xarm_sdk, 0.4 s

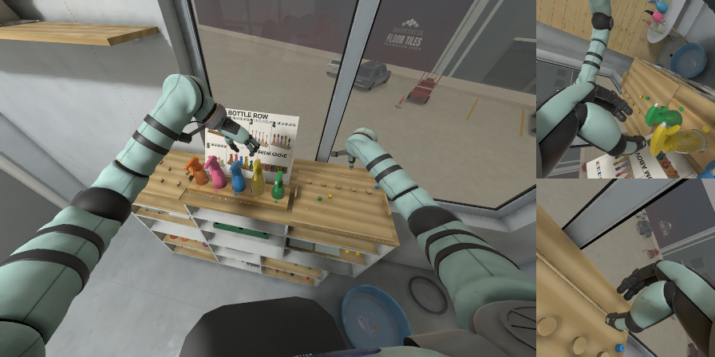R 612 -417 127, -5 -21 -98, 90 -43 5, 30, tips 13 18 105, 20 60 105, 5 61 105. L 518 16 301, 32 -12 -94, 37 93 1, 33, tips 13 -17 104, 18 -62 105, 3 -62 105. Base. Head -6 45. Camera 96 -10 633, 68 -7 -73, -10 -99 0
right.set_servo_cartesian([611.8, -417.2, 127.1, 177.1, 12.0, 63.6])
right.set_gripper_position(312)
right.move_thumb(12.8, 18.1, 104.7)
right.move_index(20.2, 60.1, 105.3)
right.move_middle(4.9, 60.6, 105.5)
left.set_servo_cartesian([518.3, 16.3, 300.7, 179.7, 20.3, 158.0])
left.set_gripper_position(347)
left.move_thumb(12.7, -16.6, 104.2)
left.move_index(17.8, -62.1, 105.1)
left.move_middle(3.4, -61.9, 105.4)
base.move(0.0, 0.0, 0.0)
head.move(-6.0, 44.9)

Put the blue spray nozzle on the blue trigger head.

right.set_servo_cartesian([565.8, -548.4, 71.2, 180.0, 1.0, 44.8])
right.set_gripper_position(314)
right.move_thumb(12.7, 18.2, 104.7)
left.set_servo_cartesian([517.9, 15.9, 300.5, 179.7, 20.3, 158.0])
left.move_thumb(12.8, -16.7, 104.2)
left.move_index(17.4, -61.8, 104.8)
head.move(-6.1, 44.9)
